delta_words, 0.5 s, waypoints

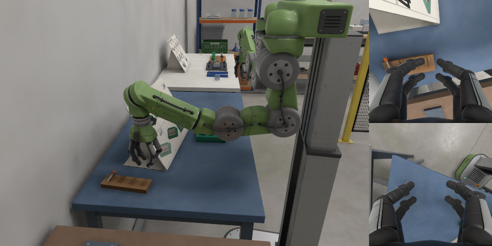R 351 507 1728, 0 100 0, 29 0 -96, 64, tips 18 -40 147, 18 40 147, -18 40 147, -18 -40 147. L -147 564 880, 3 100 1, 91 -2 -41, 23, tips 18 19 146, 18 -20 146, -18 -19 147, -18 19 147. Base. Camera 672, -1 43 90, 100 2 0

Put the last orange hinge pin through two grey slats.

R right 0 open 1t500500500i500500500m500500500r500501500 L left 121 down 19 away 48 tipaway 11 ccw 10 tipright 3 open 1i500500500m500499500r500500500 B500500500
